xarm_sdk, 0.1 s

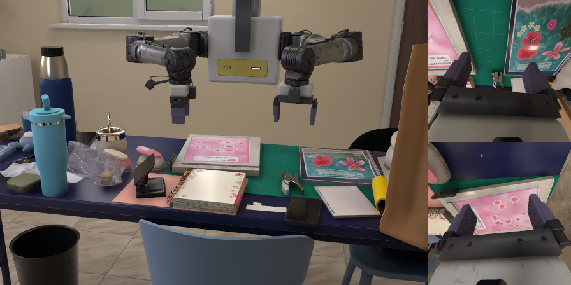R 650 -119 886, 0 0 -100, -99 -11 0, 94. L 668 231 902, 0 0 -100, 13 99 0, 94. Camera 1995 238 1244, -94 -17 -31, -19 98 1
right.set_servo_cartesian([650.0, -119.1, 885.8, 179.8, 0.2, -83.9])
right.set_gripper_position(850)
left.set_servo_cartesian([667.6, 230.9, 901.9, 179.8, -0.2, 172.8])
left.set_gripper_position(848)

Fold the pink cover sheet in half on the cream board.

right.set_servo_cartesian([655.4, -103.8, 874.8, 179.9, 0.2, -83.9])
left.set_servo_cartesian([658.8, 181.1, 897.9, 180.1, 0.1, 150.8])
